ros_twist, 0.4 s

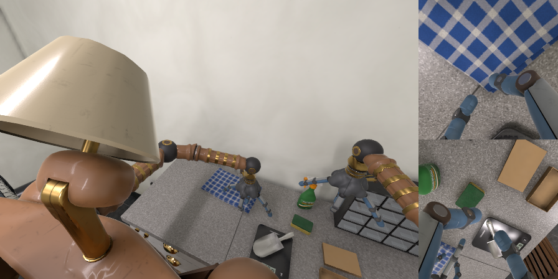R 664 -500 1172, 0 0 -100, -96 29 0, 33, tips 0 -27 179, 146 0 157, 0 26 179, -147 0 157. L 678 -129 953, 0 0 -100, 98 -18 0, 33, tips 0 15 179, 140 0 160, 0 -37 179, -140 0 161. Camera -27 -231 1837, 75 35 -55, 43 -90 1

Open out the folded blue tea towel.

right_twist: {linear: {x: 0.000, y: 0.000, z: 0.000}, angular: {x: 0.00, y: 0.00, z: 0.00}}
right_gripper: {position: 0.034}
right_thumb: {thumb_x: 0.000, thumb_y: 0.000, thumb_z: 0.000}
right_index: {index_x: 0.000, index_y: 0.000, index_z: 0.000}
right_middle: {middle_x: 0.000, middle_y: 0.000, middle_z: 0.000}
right_ring: {ring_x: 0.000, ring_y: 0.000, ring_z: 0.000}
left_twist: {linear: {x: -0.007, y: 0.000, z: -0.038}, angular: {x: -0.01, y: -0.07, z: 0.00}}
left_gripper: {position: 0.032}
left_thumb: {thumb_x: 0.000, thumb_y: 0.000, thumb_z: 0.000}
left_index: {index_x: 0.000, index_y: 0.000, index_z: 0.000}
left_middle: {middle_x: 0.000, middle_y: 0.000, middle_z: 0.000}
left_ring: {ring_x: 0.000, ring_y: 0.000, ring_z: 0.000}
